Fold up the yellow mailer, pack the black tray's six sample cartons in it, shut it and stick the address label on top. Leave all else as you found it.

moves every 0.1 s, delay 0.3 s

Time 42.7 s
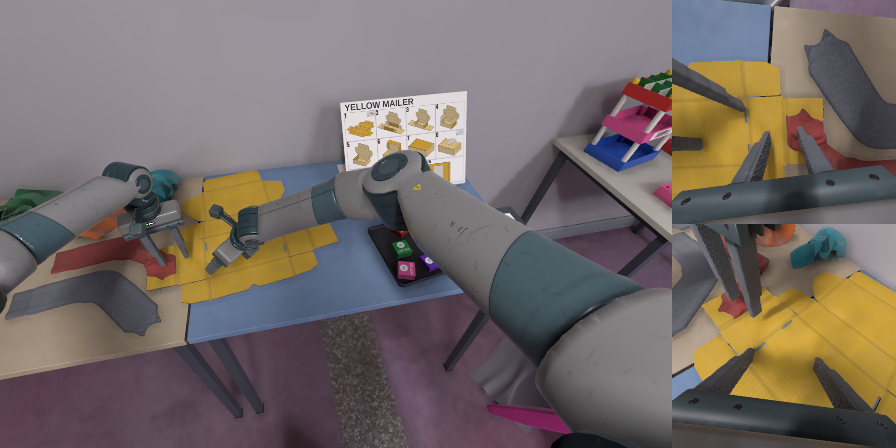C546 R423682389449580531552500585110e527583345 L392676383500600501410500457048e378589299

L495510501
L499510500
L500509499
hold
hold
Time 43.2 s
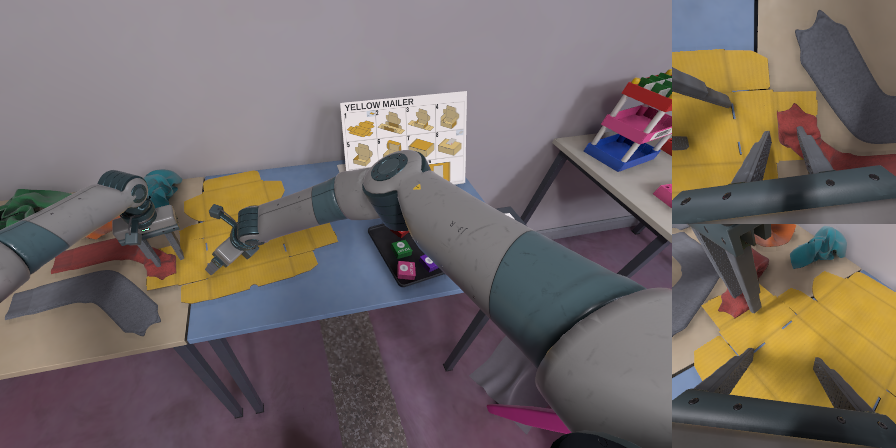C546 R423682389449581531552500585110e527583345 L388680384497600507409500458048e377591297

hold
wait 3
L502500499
hold
hold
hold
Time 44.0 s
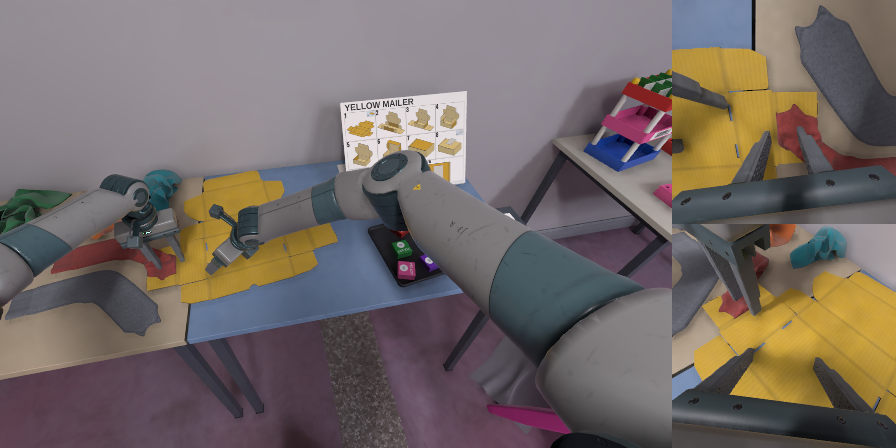C546 R423682389449580531552500585110e527583345 L387681384497600507409500458048e377592297

L501500500
L501501500
hold
L501501500
L501501500
hold
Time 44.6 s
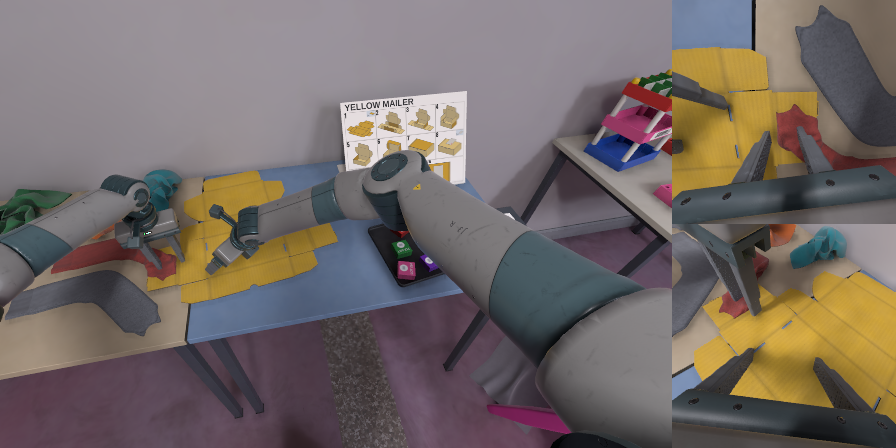C546 R423682389449580531552500585110e527583345 L387682384497600507409500458048e377592297

L501501500501500500492
hold
hold
L502502499500500500500
L502502499500500500490
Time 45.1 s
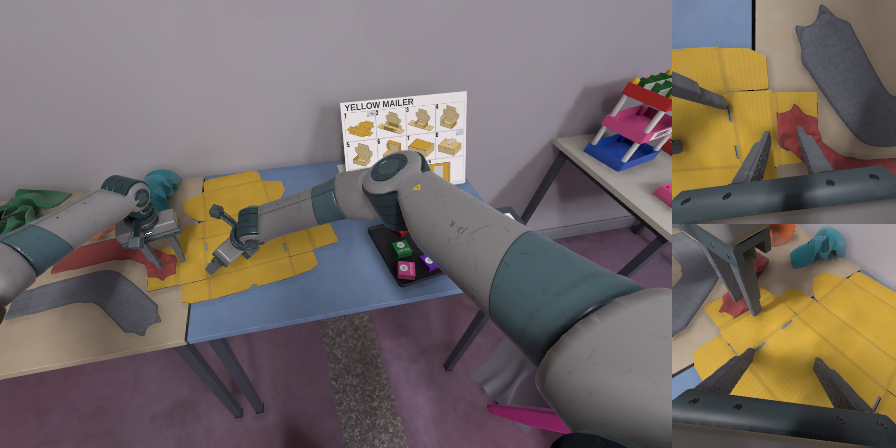C546 R423682389449580531552500585110e527583346 L387682384497600507409500458040e377593297

hold
hold
hold
L502502500500500499490
hold
L501502499
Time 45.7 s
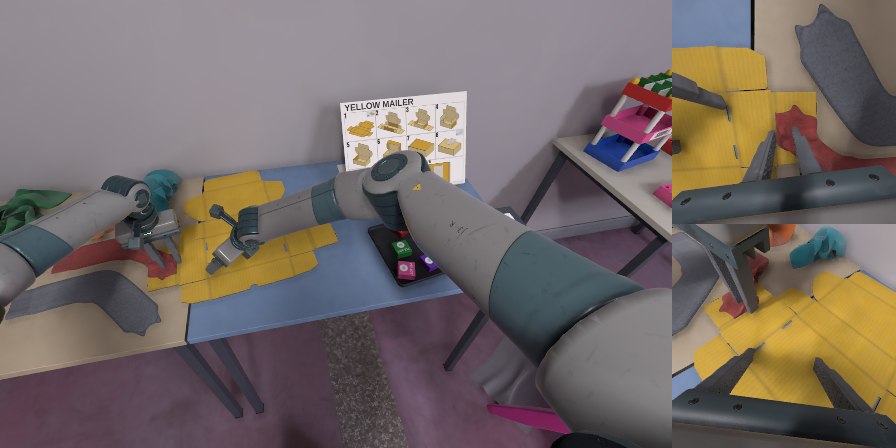C546 R423682390449581531553500585110e527583346 L387682384496600507409500458031e377593297

hold
L501502499500499500490
hold
hold
hold
